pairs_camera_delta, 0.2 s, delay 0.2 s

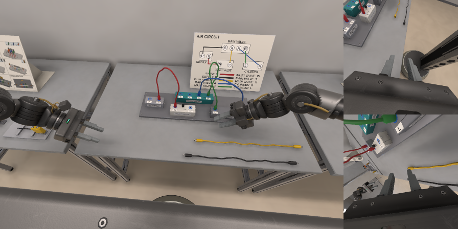R 208 33 646, -73 32 60, 62 67 40, 35. L -280 77 562, 77 42 48, -7 81 -58, 34. Base. Head 5 54. Camera 656, 0 -58 -81

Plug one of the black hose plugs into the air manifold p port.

R: position x=-55 y=+45 z=-28 rotation rx=-27.4 ry=+15.1 rz=+17.3 | L: position x=+0 y=+0 z=+0 | base forward=+0 left=+0 turn_left=+0.0
